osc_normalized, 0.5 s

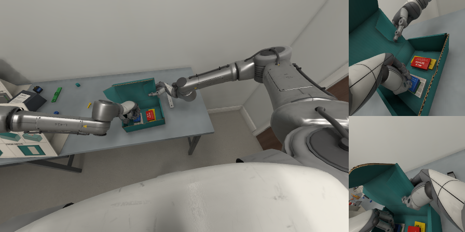R 626 12 125, -4 94 -34, 100 2 -7, 4, tips 18 44 132, 24 64 135, 6 64 134, -11 63 131. L 536 120 50, 0 -1 -100, -82 58 -1, 2, tips 17 -43 133, 24 -60 134, 6 -62 134, -11 -65 131. Base. Head -13 58. Camera 122 -16 648, 52 -12 -85, -23 -97 0

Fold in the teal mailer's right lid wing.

[-0.028, -0.058, 0.011, 0.000, 0.000, 0.000, 0.90, 0.002, -0.110, 0.041, 0.011, 0.071, 0.024, 0.001, 0.031, 0.009, 0.000, 0.025, 0.004, 0.001, 0.003, -0.001, 0.000, 0.000, 0.000, 0.81, 0.000, 0.000, 0.000, 0.000, 0.000, 0.000, 0.000, 0.000, 0.000, 0.000, 0.000, 0.000, 0.000, 0.000, 0.000, 0.000, 0.000]
